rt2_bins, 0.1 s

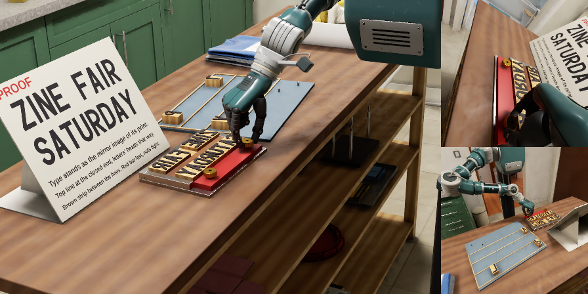R 359 -5 40, 0 0 -100, 49 87 0, 10, tips 15 29 124, 15 63 126, 7 45 63, -10 42 56, -22 42 51. Base. Camera -291 1236 664, 45 -79 -41, -88 -48 -5

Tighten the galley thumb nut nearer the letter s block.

0 128 128 128 128 128 123 255 128 128 128 128 128 128 128 128 128 127 129 127 128 128 128 128 128 128
